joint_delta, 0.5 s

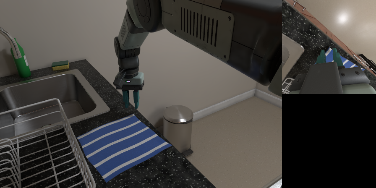R joints 2 76 -8 50 9 54 29, 644 -93 957, 0 0 -100, -63 -78 0, 27. Camera 12 192 1383, 78 -40 -49, -48 -87 -5

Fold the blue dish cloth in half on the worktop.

R501521500491502487503500
